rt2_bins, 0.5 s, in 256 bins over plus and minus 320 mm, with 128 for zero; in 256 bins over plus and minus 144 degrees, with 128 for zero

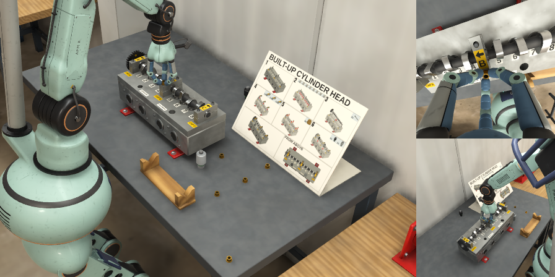R 365 86 1009, 1 0 -100, -71 -71 -1, 11, tips 0 -13 145, 12 7 146, -11 7 147. Base. Camera -476 -1208 1988, 49 61 -62, 79 -62 1

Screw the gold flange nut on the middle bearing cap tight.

0 128 128 128 128 128 180 233 128 128 128 128 128 128 128 128 128 128 128 128
